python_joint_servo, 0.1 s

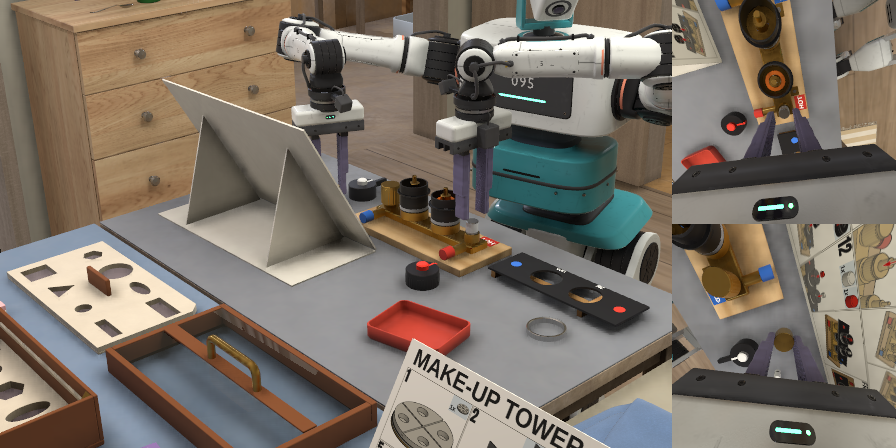R joints 107 53 -94 106 103 -97 2, 437 -251 47, -1 0 -100, 77 -63 0, 35. L joints 120 21 -105 89 118 -88 -45, 461 76 91, 0 0 -100, -95 31 0, 34. Torso joints 204. Base. Camera 1863 886 791, -72 -57 -41, -61 79 -3
right.servo_j([1.873, 0.923, -1.644, 1.844, 1.795, -1.689, 0.042])
right.gripper.move(0.035)
left.servo_j([2.094, 0.371, -1.834, 1.547, 2.056, -1.532, -0.785])
left.gripper.move(0.034)
torso.move(0.204)
base.move(0.000, 0.000, 0.000)

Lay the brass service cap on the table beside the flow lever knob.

right.servo_j([1.856, 0.933, -1.664, 1.858, 1.773, -1.655, 0.042])
right.gripper.move(0.030)
left.servo_j([2.095, 0.370, -1.834, 1.545, 2.057, -1.533, -0.785])
